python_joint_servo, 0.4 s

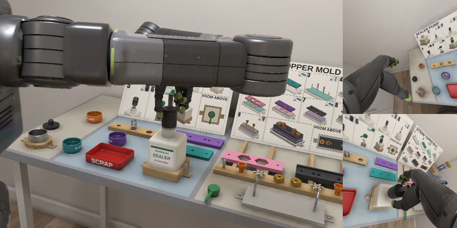R joints 72 88 -75 134 50 -88 92, 357 -410 183, 1 0 -100, 72 -70 0, 58, tips 15 10 124, 24 83 125, 6 84 126, -10 40 66, -21 39 60. L joints 103 -8 -50 68 46 -115 57, 497 -81 471, 0 0 -100, -100 0 0, 96, tips 15 12 123, 21 -106 124, 4 -106 125, -13 -107 122, -28 -104 102. Torso joints 317. Camera -523 -413 516, 93 0 -36, 2 -100 5
right.servo_j([1.257, 1.539, -1.301, 2.345, 0.865, -1.537, 1.602])
right.gripper.move(0.058)
right.move_thumb(0.015, 0.010, 0.124)
right.move_index(0.024, 0.083, 0.125)
right.move_middle(0.006, 0.084, 0.126)
right.move_ring(-0.010, 0.040, 0.066)
right.move_little(-0.021, 0.039, 0.060)
left.servo_j([1.797, -0.141, -0.870, 1.190, 0.806, -2.014, 0.986])
left.gripper.move(0.096)
left.move_thumb(0.015, 0.012, 0.123)
left.move_index(0.021, -0.106, 0.124)
left.move_middle(0.004, -0.106, 0.125)
left.move_ring(-0.013, -0.107, 0.122)
left.move_little(-0.028, -0.104, 0.102)
torso.move(0.317)

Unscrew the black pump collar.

right.servo_j([1.240, 1.453, -1.283, 2.323, 0.869, -1.711, 1.783])
right.gripper.move(0.053)
right.move_thumb(0.015, 0.012, 0.124)
right.move_index(0.024, 0.081, 0.126)
right.move_middle(0.006, 0.081, 0.125)
right.move_ring(-0.010, 0.040, 0.067)
right.move_little(-0.021, 0.040, 0.060)
left.servo_j([1.788, -0.139, -0.873, 1.198, 0.804, -2.012, 0.991])
torso.move(0.320)
